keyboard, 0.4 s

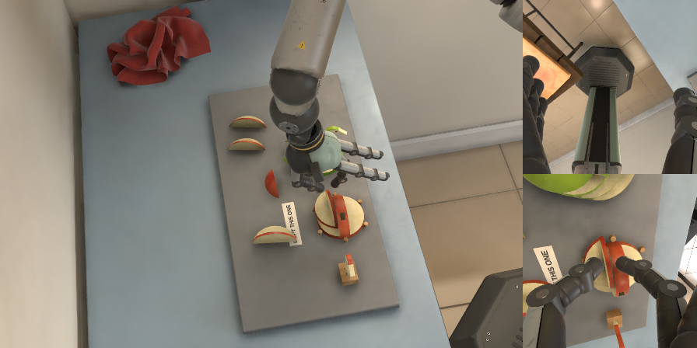R 24 1196 754, 21 98 2, 97 -21 14, 11, tips 0 -16 145, 23 100 131, 0 13 147, -23 100 131. L 308 937 271, 0 100 0, -82 0 57, 126, tips 0 76 145, 23 -74 147, 0 -74 147, -23 -74 147. Base. Camera 1270, -6 84 54, 100 8 0

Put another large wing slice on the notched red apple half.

R> r18 w2 x1
